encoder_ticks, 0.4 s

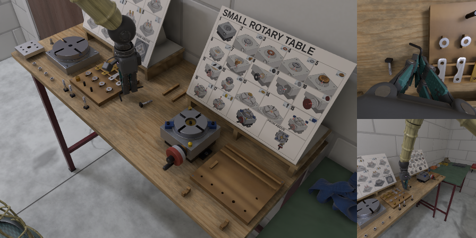R joints 131 -13 -13 103 33 -34 -3, 746 -233 899, -1 0 -100, 41 91 0, 5. Torso joints 656. Base. Camera 181 -946 1650, 53 45 -71, 65 -76 0
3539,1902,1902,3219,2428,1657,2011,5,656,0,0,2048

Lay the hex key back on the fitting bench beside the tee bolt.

3529,1907,1904,3219,2429,1669,2008,0,656,0,0,2048
